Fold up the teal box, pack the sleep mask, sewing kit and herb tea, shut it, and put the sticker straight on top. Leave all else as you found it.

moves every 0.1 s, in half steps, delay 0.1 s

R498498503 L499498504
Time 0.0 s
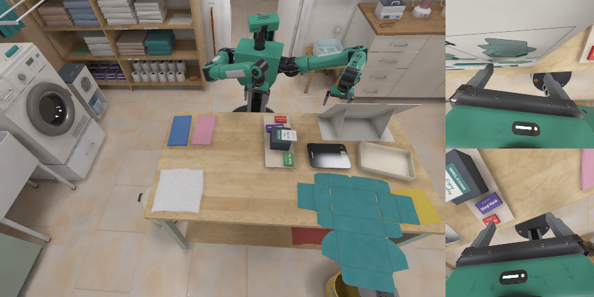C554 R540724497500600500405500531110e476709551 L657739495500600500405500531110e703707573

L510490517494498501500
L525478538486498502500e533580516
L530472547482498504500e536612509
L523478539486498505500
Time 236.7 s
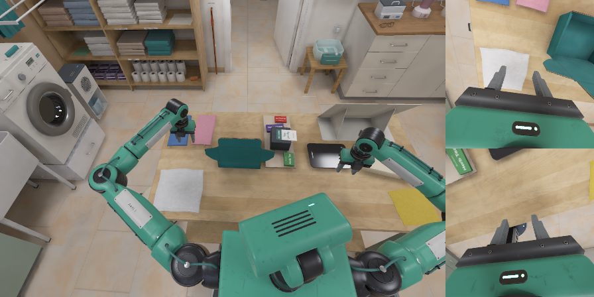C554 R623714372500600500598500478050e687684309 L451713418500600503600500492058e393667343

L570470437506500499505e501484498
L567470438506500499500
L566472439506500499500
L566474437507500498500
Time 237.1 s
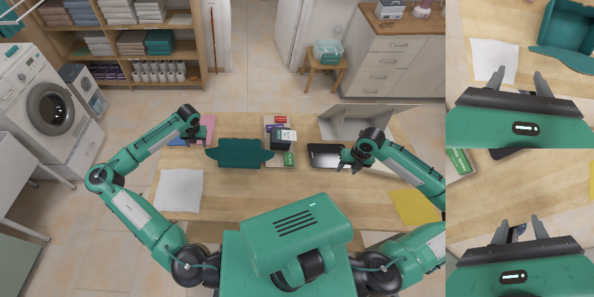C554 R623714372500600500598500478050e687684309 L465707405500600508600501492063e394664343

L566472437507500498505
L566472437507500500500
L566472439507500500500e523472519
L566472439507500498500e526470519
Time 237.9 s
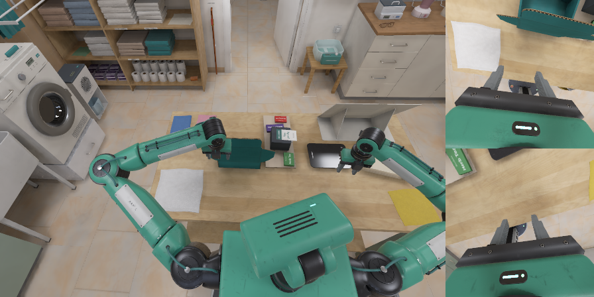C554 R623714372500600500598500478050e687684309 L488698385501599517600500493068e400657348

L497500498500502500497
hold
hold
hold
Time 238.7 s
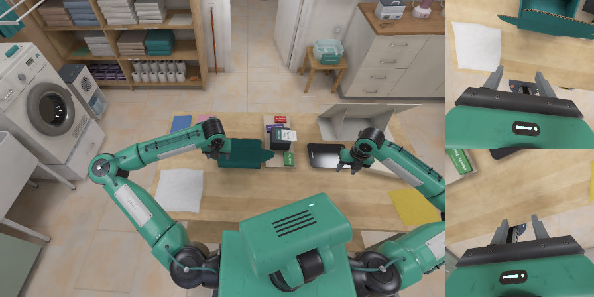C554 R621715372500600500598500478050e685684309 L486698385501599517600501492070e397657347

B493525500
B491531500
B490536500
B488541500
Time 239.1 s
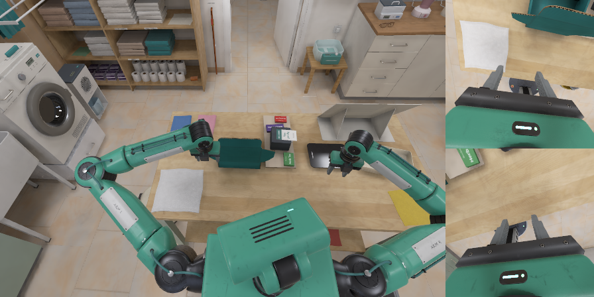C554 R608714369500600500598500478050e672684306 L473698382501599517600501492070e384657344

B487546500
B485551500
B484556500
B483560500
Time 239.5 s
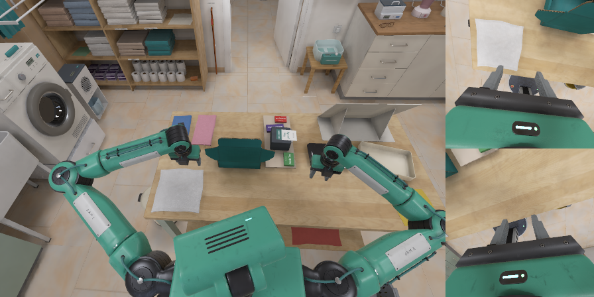C554 R587714364500600500598500478050e650684301 L452698377501599517600501492070e363657340

B483563500
B482565500
B481568500
B480570500
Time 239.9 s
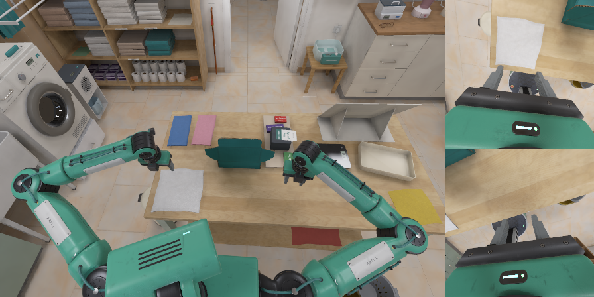C554 R558714359500600500598500478050e622684296 L423698372501599517600501492070e335657334

B480571500
B479572500
B479572500
B480572500
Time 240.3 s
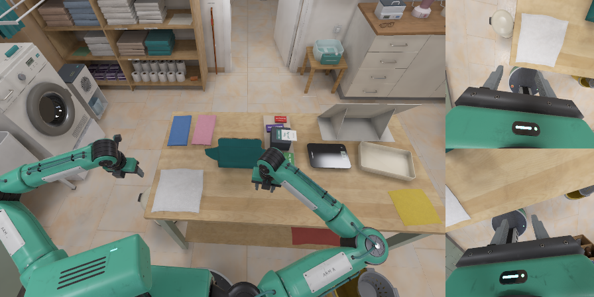C554 R527714352500600500598500478050e591684289 L392698365501599517600500492070e303657328

B480570500
B480569500
B481567500
B482565500
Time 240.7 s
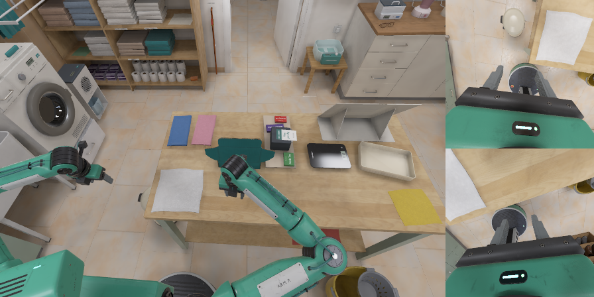C554 R497714346500600500598500478050e561684284 L362698359501599517600500492070e273657322

B483561500
B484558501
B485554500
B486549500
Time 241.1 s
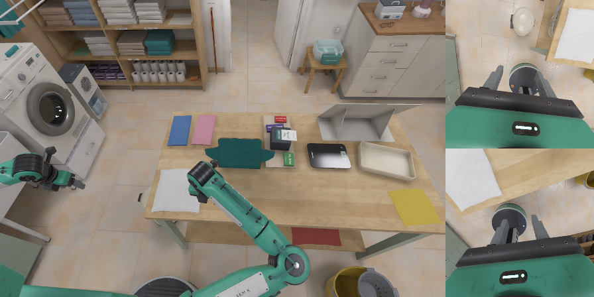C554 R471714342500600500598500478050e535684279 L336698354501599517600500492070e248657317

B487544500
B489538500
B491533500
B492527500
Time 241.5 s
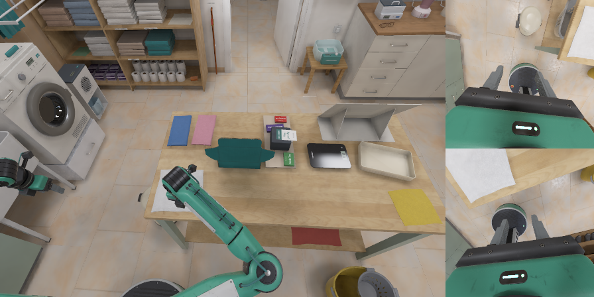C554 R454714338500600500598500478050e518684275 L319698351501599517600500492070e231657313

B494521500
B496515500
B498509500
hold
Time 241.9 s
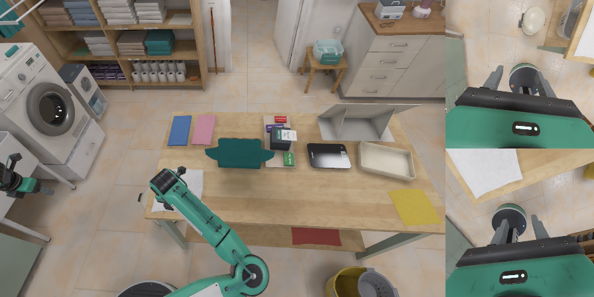C554 R446714337500600500598500478050e511684274 L311698349501599517600500492070e224657312

B500503497
B500508493
B500513488
B500518484
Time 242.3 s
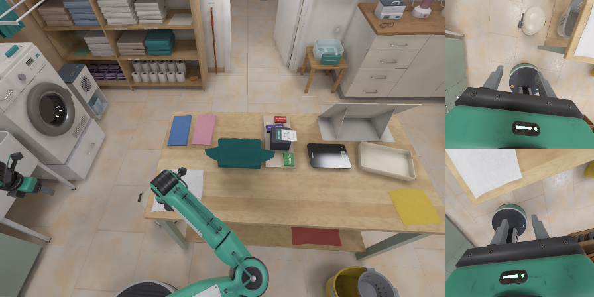C554 R447715335500600500597500476050e509684271 L312698350501599517599501490070e222657315

B500523480
B500528475
B501532471
B501537467
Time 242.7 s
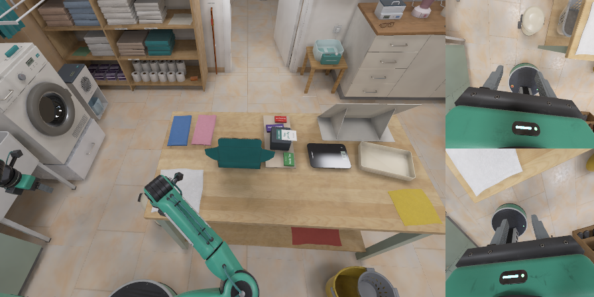C554 R443714330500600500596500471050e503684264 L310698354502599517599501484070e219657322

B501541464
B501545460
B502549456
B502553453
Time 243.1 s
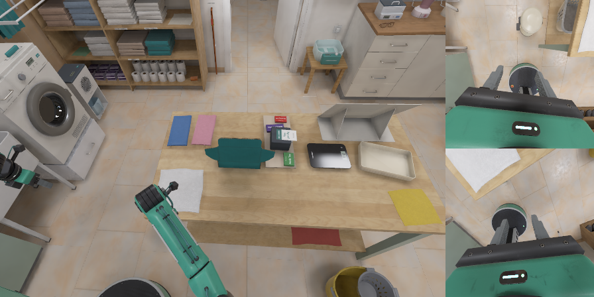C554 R436714321500600500591500458050e485684246 L306698361504599516596501472070e212657343

B502556450
B502559447
B503562444
B503565442
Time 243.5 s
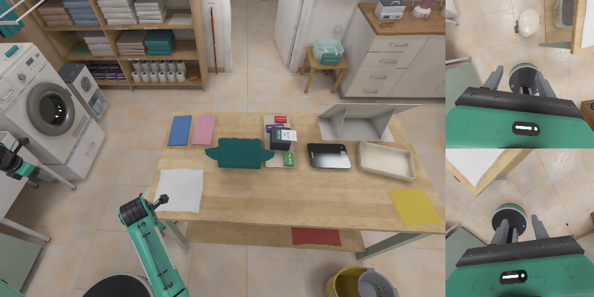C554 R425714311500600500583500445050e463684229 L304698371507599515590501457070e208657367

B503568439
B503570438
B504572436
B504574434
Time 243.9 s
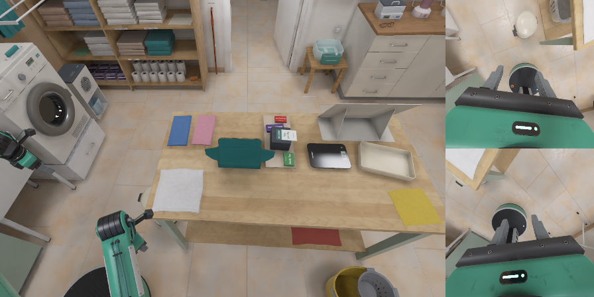C554 R413714302500600500574500432050e441684218 L302698381509599514582501443070e207657389

B504575433
B504575433
B504576432
B504577431
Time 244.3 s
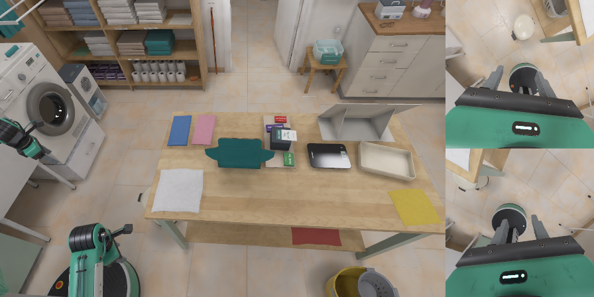C554 R394714294500600500557500418050e398684204 L304698395512599512568501426070e214657428

B504577432
B504576432
B504575432
B504575433
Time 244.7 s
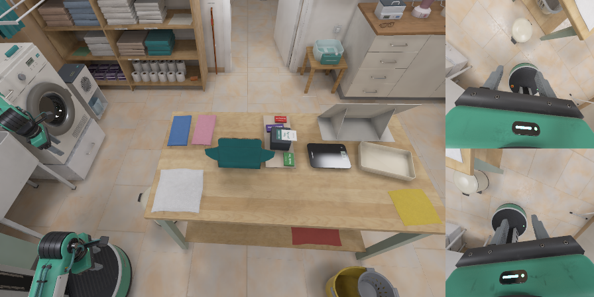C554 R375714290500600500539500408050e361684201 L307698407514599509551500414070e226657458

B504574434
B504572436
B503571437
B503568440
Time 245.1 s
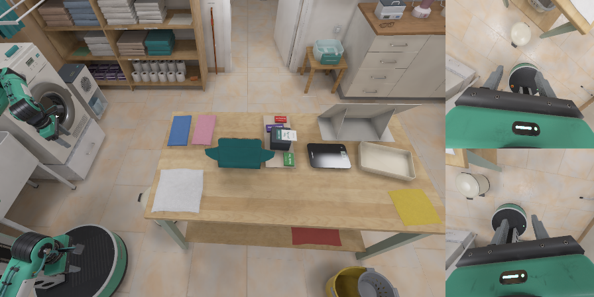C554 R357714290500600500520500402050e326684206 L313698418516599506534500406070e243657483

B503565442
B503563444
B502560446
B502557449
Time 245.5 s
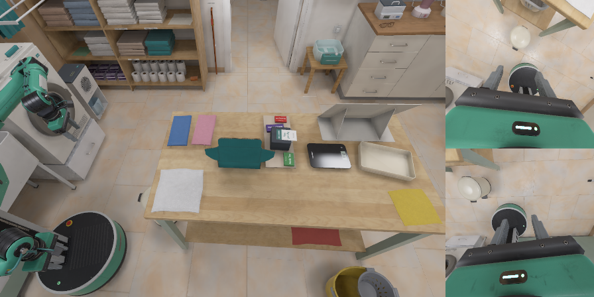C554 R344714292500600500506500400050e304684212 L319698426516599504519500402070e257657498

B502553452
B502550455
B502545460
B501542463
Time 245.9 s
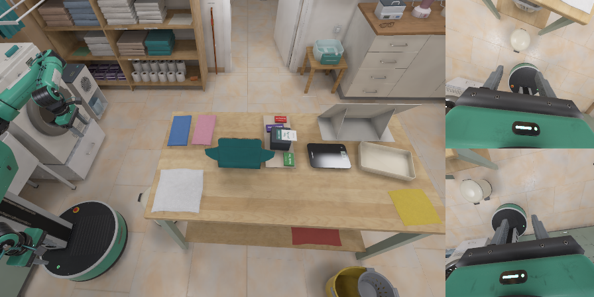C554 R330714297500600500490500400050e276684226 L326698433517599501504500400070e278657515

B501537467
B501533470
B500529475
B500524479
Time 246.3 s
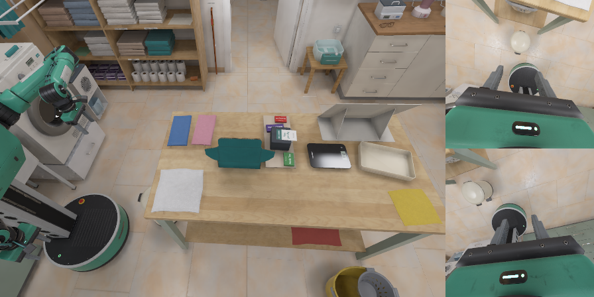C554 R323714300500600500482500402050e265684232 L330698436517599500496500400070e288657521

B500519483
B500514487
B500509492
B500504496
